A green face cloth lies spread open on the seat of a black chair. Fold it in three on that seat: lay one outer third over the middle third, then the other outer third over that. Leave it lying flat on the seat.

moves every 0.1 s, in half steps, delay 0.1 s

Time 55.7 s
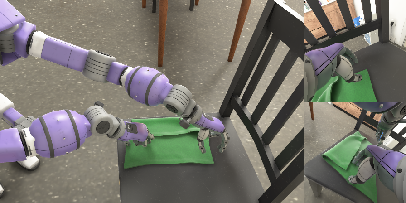C545 R491687388502599516598495519041t515519624i524575625m507575625r490540566e401630340 L555681376511596473401508488041t515481624i524425625m506425625r490459566e460634425

hold
R500488500
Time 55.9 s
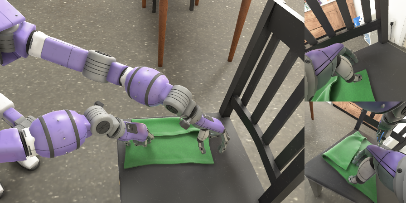C545 R491687388502599516598495519041t515519624i524575625m507575625r490540566e401630340 L554681376511595472401508488041t515481624i524425625m506425625r490459566e460634425

R499474496498500500500t499496500
R495464477494500499500t499498500
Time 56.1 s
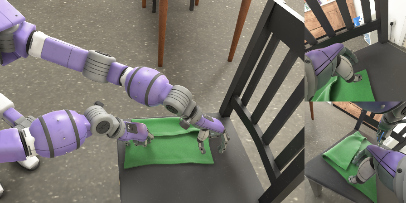C545 R491687388501599516598496519042t515518625i524575625m507575625r490540566e401629340 L554681376511595472401508488041t515481624i524425625m506425625r490459566e460634425

R491466453490500500500t500502500
R485476427487500499500
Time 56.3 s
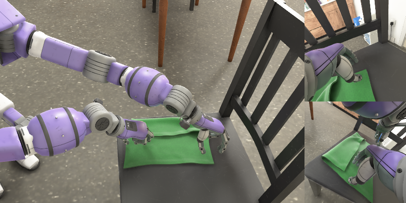C545 R491683386502599514598496519044t515516625i524575625m507575625r490540566e401627338 L554681376511595472401508488041t515481624i524425625m506425625r490459566e460634425

R482486414487500499500
R482490402486500501500
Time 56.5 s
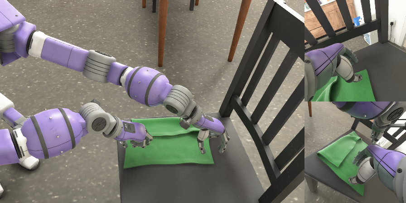C545 R490680379502600510598496519043t515517625i524575625m507575625r490540566e400624333 L554681376511595472401508488041t515481624i524425625m506425625r490459566e460634425

R483490407486500501500
R489494443
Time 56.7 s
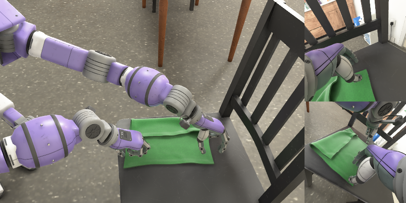C545 R488679369502600505598497519042t515518625i524575625m507575625r490540566e397623326 L554681376511595472401508488041t515481624i524425625m506425625r490459566e460634425

R495498479496500501500
hold
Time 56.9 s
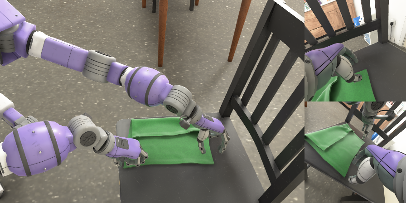C545 R486679362502600501598498519042t515518625i524575625m507575625r490540566e395622322 L554681376511595472401508488041t515481624i524425625m506425625r490459566e460634425

L500500500
R500502502 L500502498
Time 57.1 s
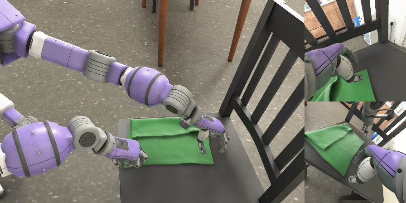C545 R486679361502600500598498519042t515518625i524575625m507575625r490540566e395621322 L554681376511596472401508488041t515481624i524425625m506425625r490459566e460634425

R499518513 L497514486498500500500
R497534523500502500500 L497528476496500501500
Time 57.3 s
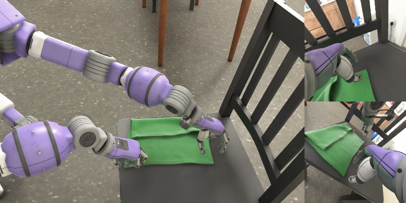C545 R486679362502600500598498519042t515518625i524575625m507575625r490540566e395621322 L554681376511595472401508488041t515481624i524425625m506425625r490459566e460634425

R498548525 L496538474
R498548517 L498536482498500500500
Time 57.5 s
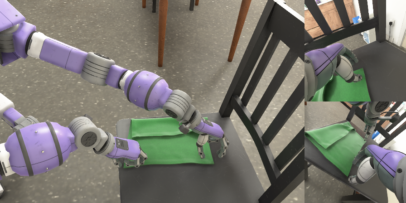C545 R486683364502600500598498518042t515518625i524575625m507575625r490540566e396623324 L554684373511595471401507488042t515481624i524425625m506425625r490459566e459634422

R498536509 L498526490
R499520504 L499516496
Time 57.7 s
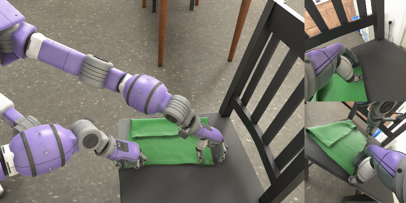C545 R485688366502600500598498518042t515518625i524575625m507575625r490540566e396626325 L554687371511595470401507488041t515481624i524425625m506425625r490459566e458634418

R500514502
R500512500
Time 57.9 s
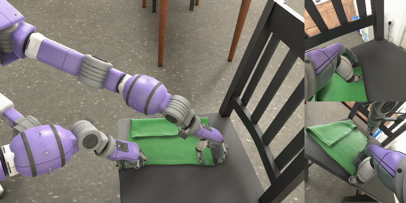C545 R486688366502600500598498518042t514518625i524574625m507575625r490540566e396627326 L554687371510595470401507488041t515481624i524425625m506425625r490459566e458633416

Rt501502500i500501501 L500514500
R500510500 L500512500t500502500
hold
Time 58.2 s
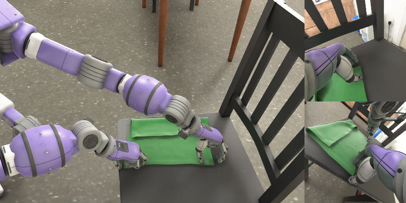C545 R486688366502600501598498518042t514518625i523574625m507575625r490540566e396627326 L554687371510595470401507488041t515480624i524425625m506425625r490459566e458633416

Ri501502500m499501500
Rt502502499
Ri501503500 Lt501502501
Rt501504500i500499501m500498501 Lt500500501i500502500m500503500
Rt500504500i500499500m500499500 L498512500t501498500m500502499
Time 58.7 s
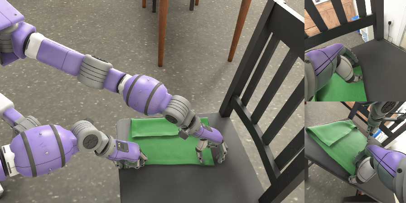C545 R486688366502600501598497518040t516519624i524574625m506575625r490540566e396627326 L554687371510595470401507488041t515481624i524425625m506425625r490459566e458633416

R502508502t500509499i500496499m500496499r500500497 L496512499t501492499i500504500m500505499r500500498
R502510502t499500500i500498500m501498500r500500501 Lt500496500i500504500m500503500r500501500
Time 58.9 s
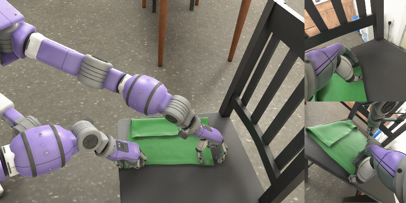C545 R486688366503600501598497518037t516521624i523573625m506574625r490540566e396627326 L554687371510595470401507488038t515480624i524427625m506427625r490459566e458633416

R504510501t499501500i500499500r500500501 L496512499t500497500i500501500m500502500
Rt500506499i500496500m500496499r500500499 L496510501t499501501i500501500r500500501
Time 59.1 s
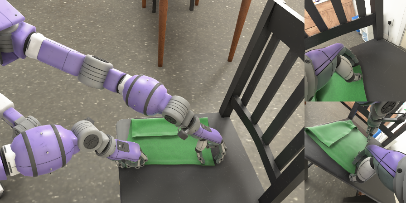C545 R486688366503600501598497518032t516525624i523572625m506572625r490540564e396627326 L553688371510595470401507488033t516477624i524429625m506429625r490460565e458634418

R502510500t501515497i500493499m500493498r500500497 L496510501t500498500i500505500m500504500
R504510499t501517496i500492499m499492498 L496510501i500505500
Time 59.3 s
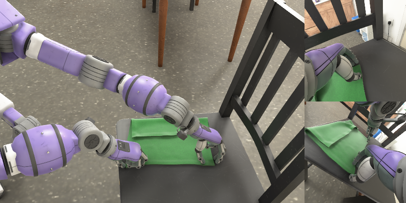C545 R487688366503600501598497518031t515524624i523570625m506571625r490540565e397627327 L553688371510595470401507488031t515475624i524429625m506430625r490460566e458635419

R504508501t501512497i499492499m500493499r500500497 L494510501t500498500i500505500m500504500
Rt500507498i499492499m500495499r500500497 L496510501t499498501i500505500m500504500
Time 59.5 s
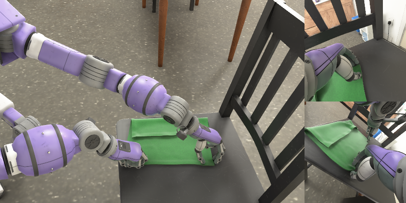C545 R487688366503600501598497518015t516536621i523567624m506566623r490540563e397627327 L552688371510595470401507488026t516474624i524433625m506432625r490460566e458636420

R502510500t500505499i499493499m500496499 L496510501t499496501i500505500m500504500
R502510500t500504499i500493498m500496499r500501497 L494510501t499498501i500505500m500504500
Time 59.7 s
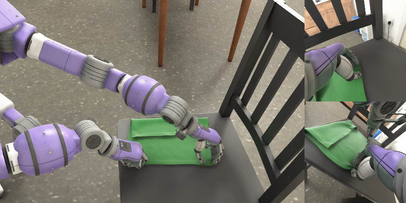C545 R488688367503600501598497518007t517541620i523565624m506562623r490540561e397627328 L552688371510595470401507488022t516472624i524436625m506434625r490460566e458637421

R502510500t500504499i500493498 L494512501t500497500i500505500m500505500
R502508500t500504499i500493499m500497500r500501497 L496512501t499497500i500504500
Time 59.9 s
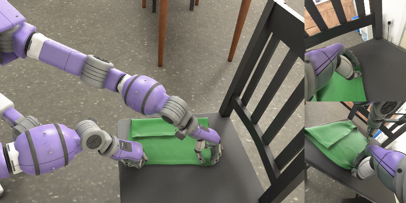C545 R488688367503600501598497518004t516543620i523563624m506560622r490540560e397627328 L551688371510595470401507488017t516470624i524439625m506437625r490460566e458637422

R502508500t500504499 L496512501t499497500i500505500m500505500
R502510502t501505499i499493499m500498500r500501498 L496512501t499497500i500505500m500505500
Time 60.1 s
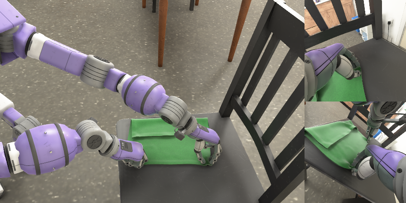C545 R489688367503600501598497518001t516543620i523561624m506558622r490541558e398627329 L551688371511595470401507488012t516468624i524442625m506440625r490460566e458638423

R502510502t501506499m500498500 L496512501t499496500i500505500m500505500
R502510500t501507498i499493499m500497500r500501499 Lt499496500i500506500m500505500
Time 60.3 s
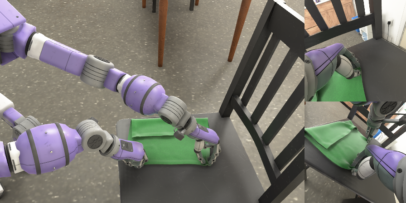C545 R489688367503600501598497518001t516543620i523560624m506557622r490542557e398627329 L551688371511595470401507488008t516467624i524445626m506443625r490460566e458638423

Rt501508498 L498512500500498502500t499496500i500506499m500505500
Rt501508497i499493498m500497499r500501500 Lt500495500i500506499m500505500
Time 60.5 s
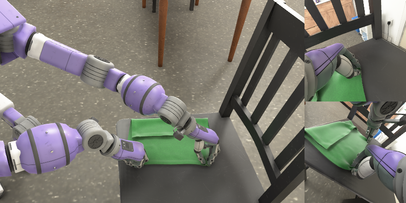C545 R489688367503600501598497518000t516543621i523559624m506556622r490542556e398627330 L550688370511595470401507488005t515465624i524447626m506445625r490460566e458638424

Rt501510497i499493498 Lt500494500m500506500
Lt500498500m500506500
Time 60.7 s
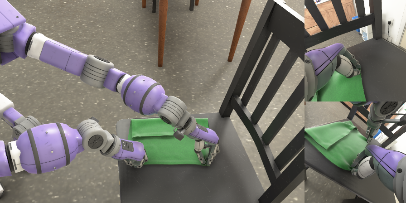C545 R489688367503600501598497518000t516543622i523558624m506554622r490543556e398627330 L550687370511595470401507487002t515465625i525450626m507446626r490460566e458638423

Ri499492498m500498500 Lt500494499i499503499m499503499
Rt501510496 Lt501486496i498505498m499506497r500500499
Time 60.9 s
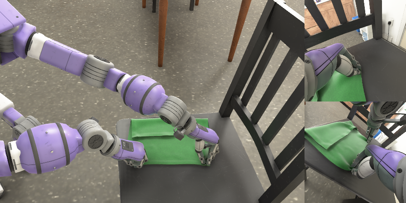C545 R489688367503600501598497518000t516543622i523558625m506553622r490543556e398627330 L550687370511595470401507487000t515466626i525452625m507448627r490460566e458638423

R500506500m500498500 L498510500t502479493i497508497m499509495r500500497
R500496498t501511496i499491497m500498499 L498500500t502476491i496509496m499511494
R499484494494500501500 L499490496500502500500r500500497
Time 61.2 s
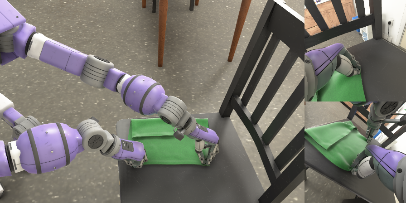C545 R489688367502600501598497518000t516543622i523558625m506553622r490543556e398627330 L550687370511595470401507487000t515464625i525453625m507448626r490460565e458638423

R497474488487500499500m500498499 L502480489497504497500r500500497
R498474482480500494500t501511496e498488490 L504478481495506495500t502484495i499503499m498509496
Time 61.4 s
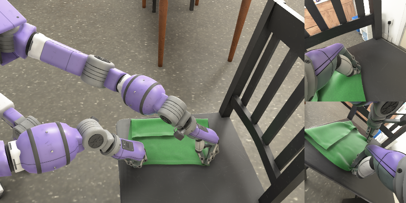C545 R489687366502600499598498518000t516544622i524558625m506552622r490543556e398626329 L550687370510595470401507488000t515462625i523457623m507448626r490460563e458638424

R498482474476500493500i498490497e496498491 L504484472494508493500t501489497i500501500m498507497r500500497
R501488475478500495500m499498500 L504490472494506493500r500499497
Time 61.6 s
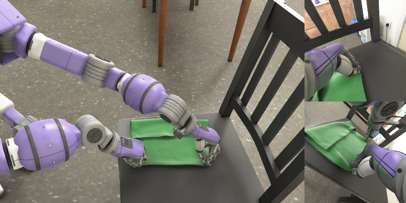C545 R489684364504600493598498518000t516544622i524558625m506552622r490543556e398624328 L551684368511594468401508489000t515462625i523456623m507448626r490460561e458638424

R501494485 L503494485
Ri498489496m500497499 Lr500499498
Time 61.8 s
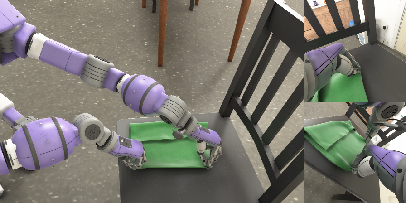C545 R489683361506599485598497518000t515545622i524558626m506552622r490543556e398624328 L551683365513593466401511492000t514463625i523456623m506448627r490459559e458637422

Rt502511495 Lr500499498
hold
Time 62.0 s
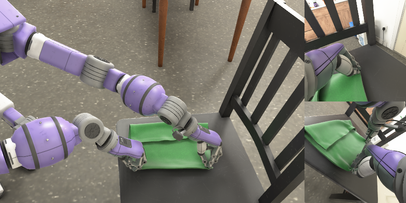C545 R489682361506598483598497518000t515545622i524558626m506552623r490543556e398624328 L551683364513593465401511492000t514463625i523456623m506448627r490458558e458637422

Lt502488496r500499499
R499494506495496495500m499497499 L497492505495504497500
R499486515488492491500t501511496e497504497 L494480512490510494500
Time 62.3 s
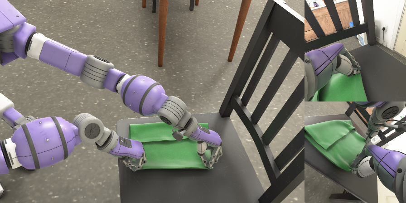C545 R489682361506598483598497518000t516545622i524558626m506552623r490543556e398624328 L551683364513593465401511492000t514463625i523456623m506448627r490458556e458637422

R499476521482488486500e500508498 L491470523486516491500
R499474525478484485500 L490466527483518489500t502486495i499502499m500508496
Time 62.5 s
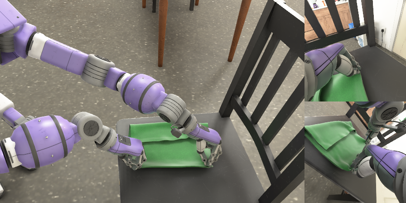C545 R489681362510597480598495521000t516545622i524558626m506551623r490543556e398624327 L551681365514592462401513494000t514463625i523456623m506448627r490457556e458639427

R500472537475482481500 L490466537479520488500t502484495i499503499m500509496
R499476549475482481500i497489496m500497498 L490468545478520486500t502482494i498504498m499510495
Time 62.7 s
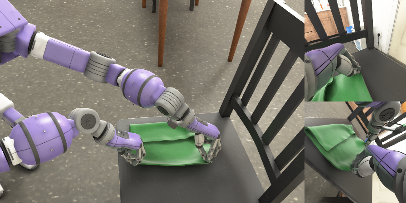C545 R489678364517595473596491527000t516545622i524558626m505551623r490543556e397624327 L550677368515589456401517500000t514463625i523456623m506448626r490457556e458641435

R499482560478482483500t501511495e509506523 L493476559478520486500t502480493i498504498
R501486566478482483500e511520532 L495480567479522488500t502479492i497506497m499511494
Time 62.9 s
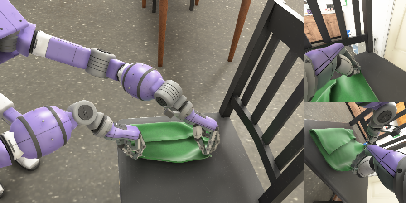C545 R490675368525591466593487534000t516545622i524558626m505551623r490543556e398623328 L549674372516584449402521505000t515462625i523456624m507448626r490457556e457643444

R499496568480486482500m500497499 L498490570481520490500
R500502570482488484500 L500500572484516491500t503479492
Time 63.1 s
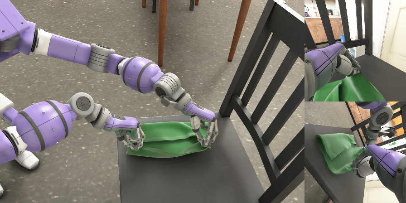C545 R490674375533586461590484541000t515545622i524558626m505551622r490543556e399625331 L548672378515580442404526511000t514462625i523455624m506448626r490457556e456644452

R498512574485490489500e512526551 L505514577488512491500
R498520574488492492500e506540554 L511524575490508492500
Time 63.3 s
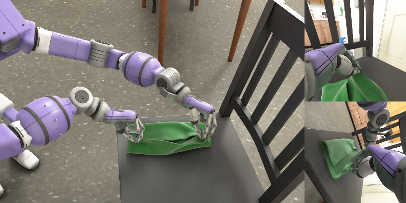C545 R490673382540581457587482546000t515545622i524558626m505551623r490543556e401626336 L548671385514576437406530515000t515462625i522455624m507448626r490457556e454644459

R494526563492494494500 L513534567493506495500t501482493i499505498m498509495r500499499
R491526549495496495500 L516534552496504499500t500488496i500503499m498507497
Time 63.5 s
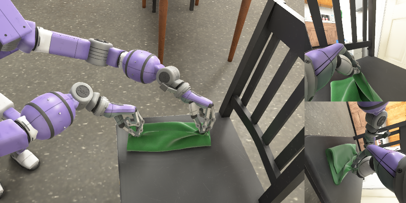C545 R490675389543578455585482549000t515545622i524558626m506551623r490543556e402630341 L549673393515573433407534517000t515462625i522455624m507448626r490457556e453645462

R490526537 L517534539
R489526531e506500525 L520534532t501486495m499508496
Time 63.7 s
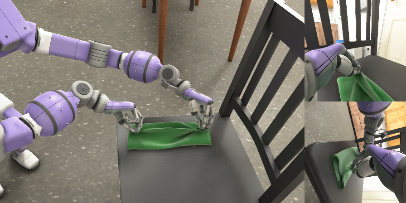C545 R489678395545576454584481551000t515545622i524558626m506551623r490543556e402632345 L551677399514572432408535517000t515462625i523455624m506448626r490456555e452647461

R485520522t501508497i499491497m500498499r500499501e505490513 L520526524t501489496i499501499m500506496r500501502
R481508508t501499500i499496499m501503501r500498505 L519510510t501495498i500494501m500499498r500502506
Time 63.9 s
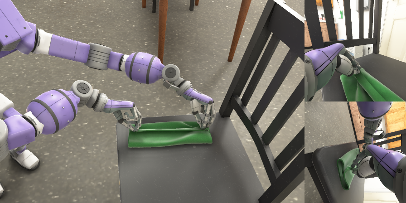C545 R488681398546576454584481551000t515545622i524558626m506551623r490543556e402633348 L552680403514572432408534518000t515462625i524455624m506448626r490456555e453648458

R486502501t499490502i501505501m501507502r500497507 L513502501t500502499i501488502m500494499r500502506
Rt499488503i500505501m501507502r500499505 Lt500504499i501487502m500493499r500503507
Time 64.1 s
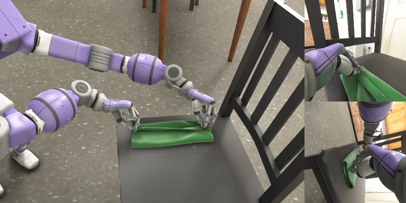C545 R486682400546576454584481551000t516546622i523554625m506552623r490542558e403632348 L554682404514572432408535518000t515462625i523455624m506447626r490458558e454647454

Rt499491502r500499506 Lt500505500i501489501m500494500r500501505
Ri500502500r500500504 Li500493500r500501504
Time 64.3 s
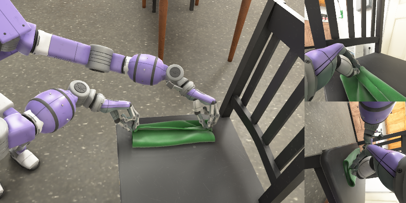C545 R486682399546576454584481551004t515539623i524558625m506557625r490540562e403632348 L555682404514572432408535518004t515463624i524447626m506443625r490459562e455646453

Lt500501500m500499500
R498498498t500496500i500504500m500504500 L504500501t500504500i500496499m500497500r500500501
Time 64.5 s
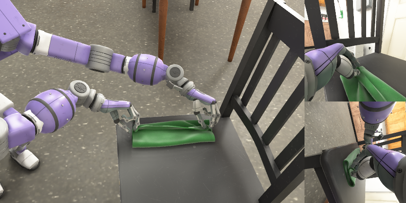C545 R486682399546576454584481551009t515535624i523559626m507559625r490540566e403632348 L555682404514572432408535518011t515466624i524441626m506440625r490460565e455646453

R492494500504502501500t500494500i500505500m500506500 L511496504504498501500t500505500i500495500m500496500
R489488505509506504500t500496500i500503500m500504500e497508495 L514490507509496502500
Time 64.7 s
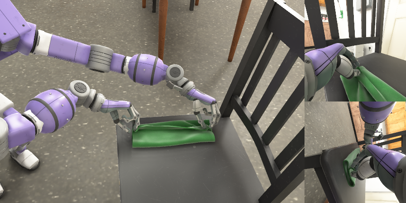C545 R486682399546576454584481551011t515534624i524560625m507560625r490540566e403632348 L555682404514572432408535518012t515467624i524440625m506439625r490460566e455646452

R489480513512508509500t500493500i500507500m500507500e494518501 L511480514516492507500t500507500i500492500m500493500
R492470520517512512500t500497500i500504500m500503500e496516511 L507468521520490508500t500504500i500496500m500496500
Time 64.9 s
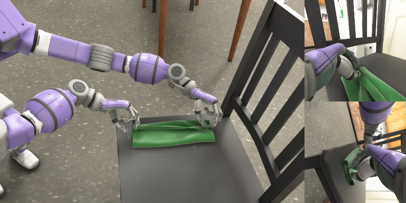C545 R484681400544578455585480549019t515530624i523563625m507564625r490540566e402632347 L557681405514574434407533517019t515470624i524436625m506436625r490460566e456644452

R496456528519514512500t500492500i500508500m500508500e505498523 L500454527525488511500t500508500i500492500m500492500
R498444525522514514500t501497500i500502500m500502500e511476520 L492444528525488513500t500503500i500498500m500497500
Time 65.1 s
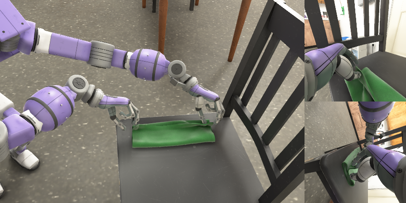C545 R483678402539582458588482545025t514527624i523567625m507567625r490540566e402634348 L558678407514579440406529516027t515474624i524432625m506432625r490460566e456642455

R497432505522514515500t501493500i500507500m500507500e512450497 L478432521527486512500t500506500i500494500m500494500
R496428481524516515500e511432477 L466428512527486512500
